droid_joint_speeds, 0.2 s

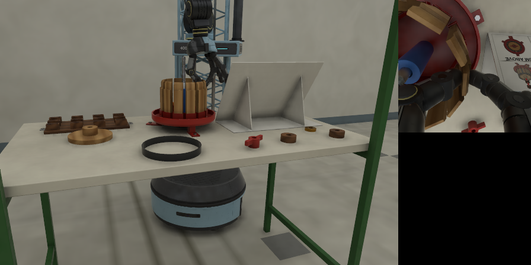R joints 13 35 28 124 -24 29 -88, 567 118 922, -5 7 -100, -51 86 8, 2, tips 0 -14 175, 30 95 176, 0 11 177, -30 95 176. Torso joints 554. Base. Camera 1792 330 1063, -95 -17 -28, -19 98 2

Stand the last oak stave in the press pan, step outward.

[0.01, -0.01, 0.01, 0.00, 0.01, 0.01, -0.01, 0.97, 0.000, -0.006, 0.000, 0.000, 0.000, 0.000, 0.000, 0.006, 0.002, 0.000, 0.000, 0.000, 0.000, 0.000, 0.000, 0.00]
